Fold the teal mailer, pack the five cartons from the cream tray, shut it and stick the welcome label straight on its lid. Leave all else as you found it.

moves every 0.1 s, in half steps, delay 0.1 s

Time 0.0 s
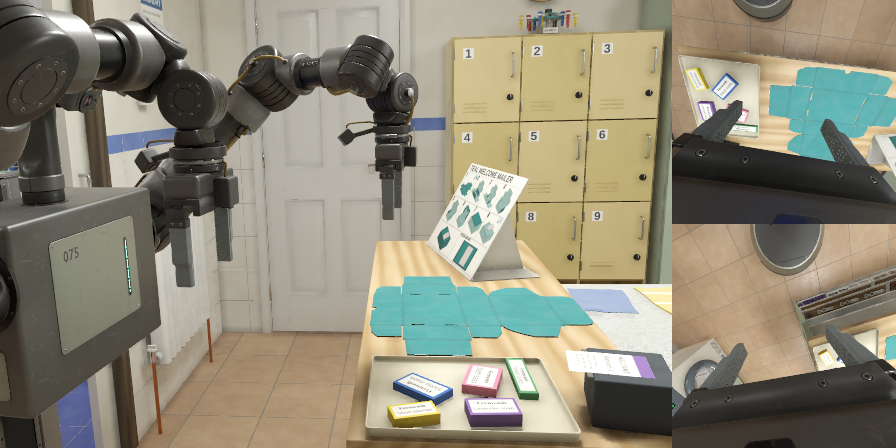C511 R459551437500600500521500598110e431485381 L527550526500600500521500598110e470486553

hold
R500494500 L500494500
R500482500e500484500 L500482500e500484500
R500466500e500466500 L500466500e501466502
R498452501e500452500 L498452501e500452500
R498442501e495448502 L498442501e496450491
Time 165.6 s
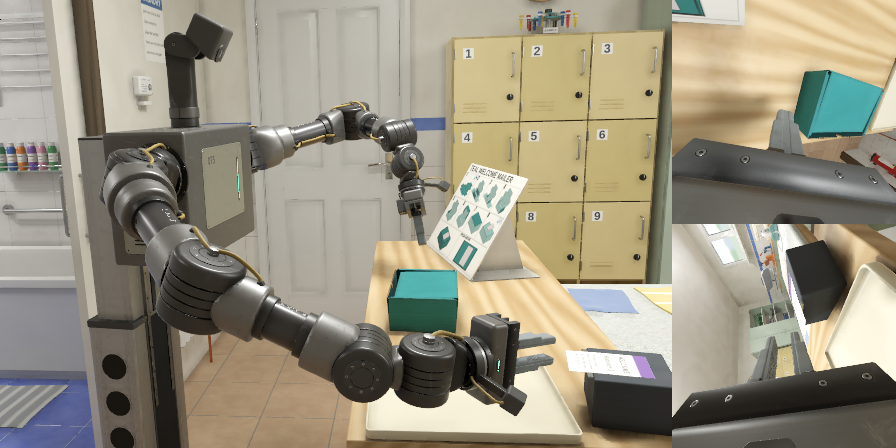C511 R577589452588509546492600496020e456557440 L554588618513591460482462409000e514512698

R519536513
R526522514
R532516518
R532510518
R530506517
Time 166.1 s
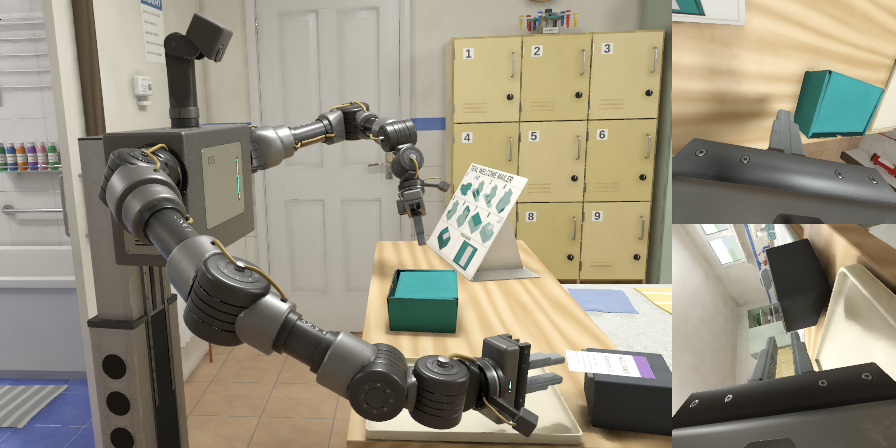C511 R583597456588509546492600496020e463564447 L554588618513591460482462409000e514513698

R526502514
R525500511
R521500508
R516500506
R509500505
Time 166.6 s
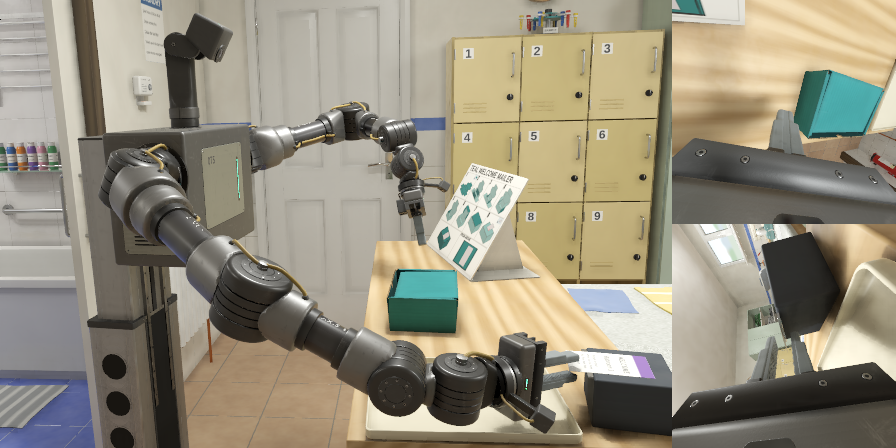C511 R589597459588509546492600496020e470566454 L554588618513591460482462409000e514512698

hold
hold
R500500500500500500480
hold
hold
hold
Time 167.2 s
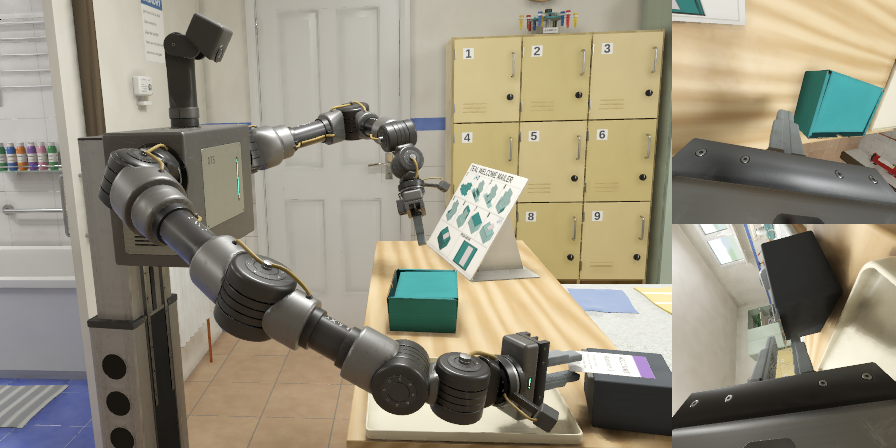C511 R590597460588509546492600496018e472566455 L554588618513591460482462409000e514513698

hold
hold
hold
hold
R497498499
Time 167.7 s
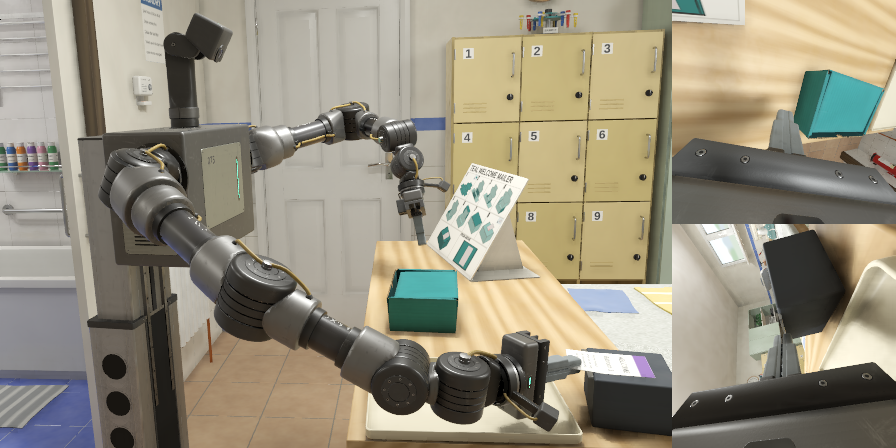C511 R590597460588508546493600496000e472566455 L554588618513591460482462409000e514513698

R494492501
R489482500
R483474501
R481468502
R481470506
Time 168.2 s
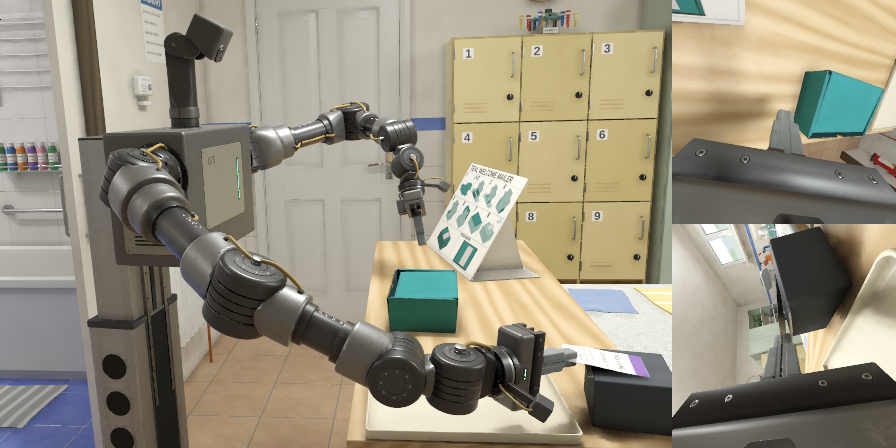C511 R588593460589509546492600496000e468563451 L554588618513591460482462409000e514513698

R479470507
R475472507
R469470510
R468472512
R469476518
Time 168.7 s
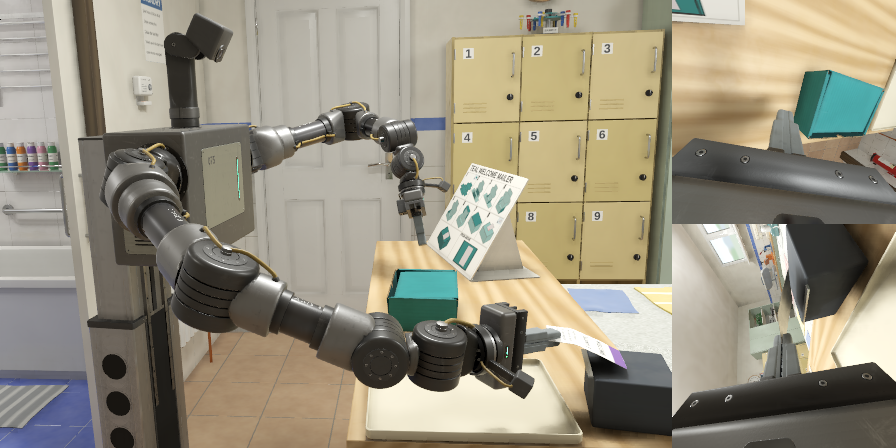C511 R581586462589509546492600496000e460557442 L554588618513591460482462409000e514513698

R470484531500498500500
R469488549e474484481
R466490566500496500500e477484484
R466488581
R467488592500496500500
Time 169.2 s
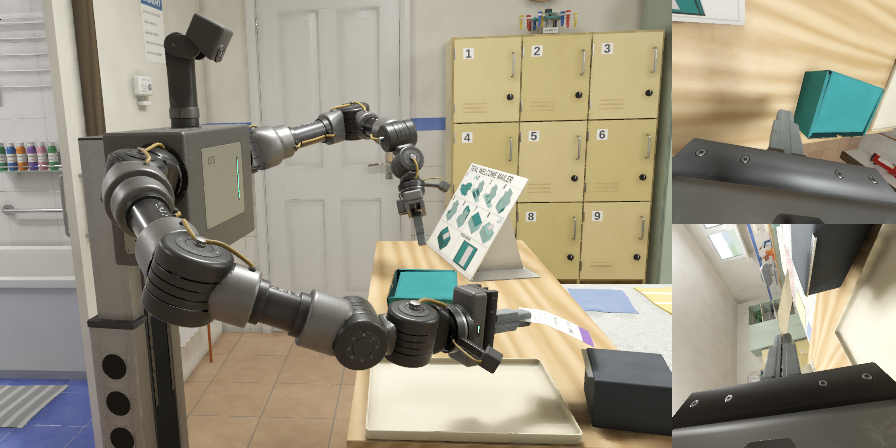C511 R573582473588509547492600496000e453553437 L554588618513591460482462409000e514513698

R469488602500496500500 L500500500
R472488607500496500500
R472488607500496500500
R471486605500496500500e517500508
R470488599500496500500e520502511
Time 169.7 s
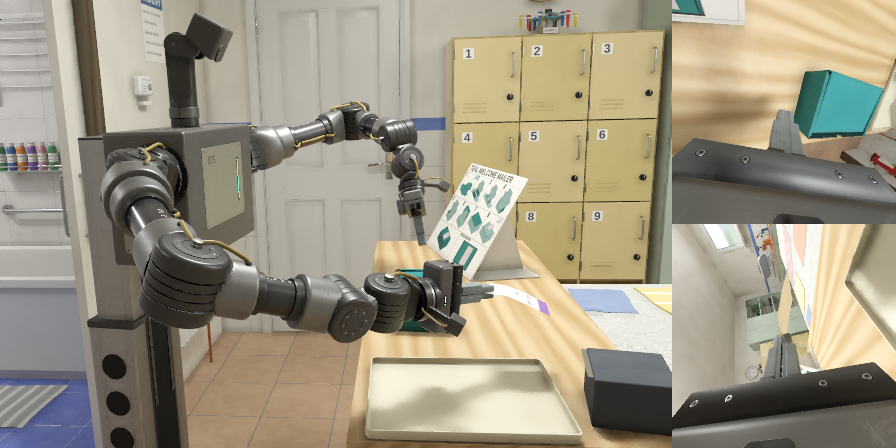C511 R566579499587509549492600495000e452553436 L554588618513591460482462409000e514512698

R467490598500496500500e522508514
R466498594500496500500e521516517
R463500593e524520520
R464506595502496499500e529526524
R462508601502496499500
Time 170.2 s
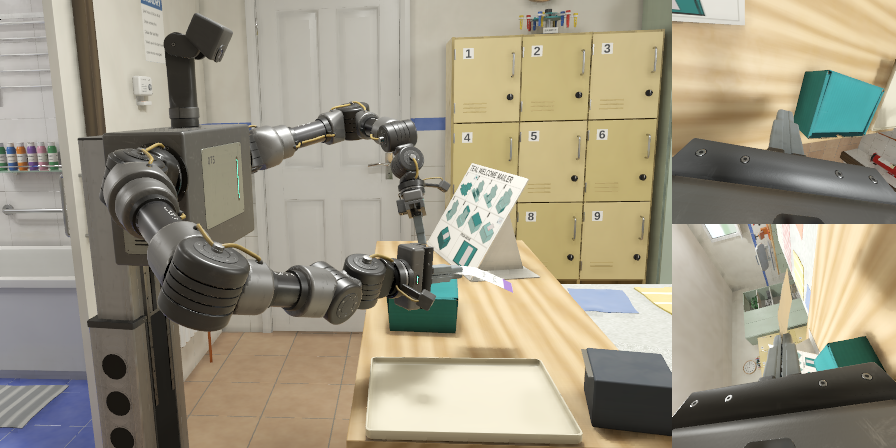C511 R557578523585509551492600495000e457556440 L554588618513591460482462409000e514512698

R463508602500496500500
R463508602500496500500
R466506599
R467510596500498500500e540542554
R470510588500498500500
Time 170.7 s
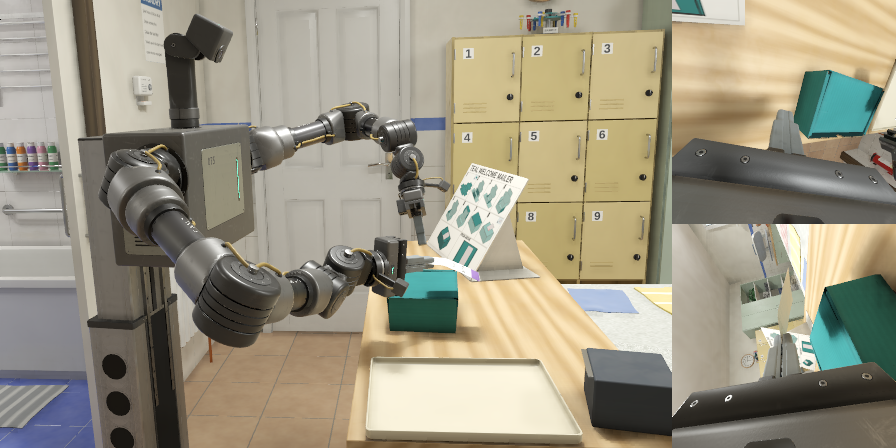C511 R547580551584509554492600495000e468568453 L554588618513591460482462409000e514513698

R472510579
R474510564500498500500
R478508549
R488504527
R495502509500498500500
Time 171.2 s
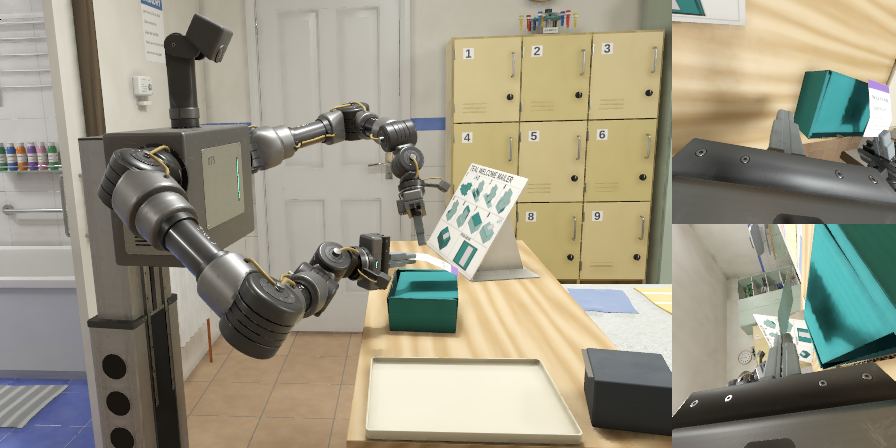C511 R541583566583509555492600495000e473577463 L554588618513591460482462409000e514513698

hold
hold
hold
R498508501 L513494470502502504500
R498516501 L528490435501502506500
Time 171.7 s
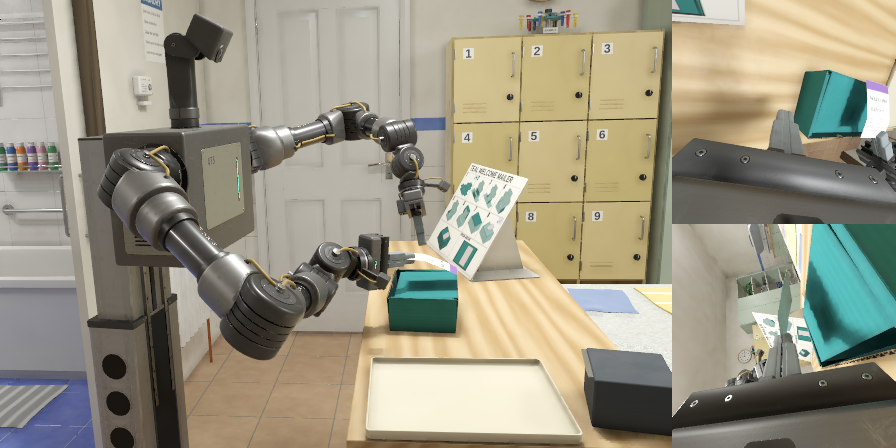C511 R541582566583509556492600495000e473576463 L554588618513591460483462409000e514513698

R499524498 L542488402502502510500
R500528496 L544490388503502512500
R499526498 L536488390503502512500
R496522500 L522490398502502510500
R495520502e495510504 L506496407501504508500e522492398
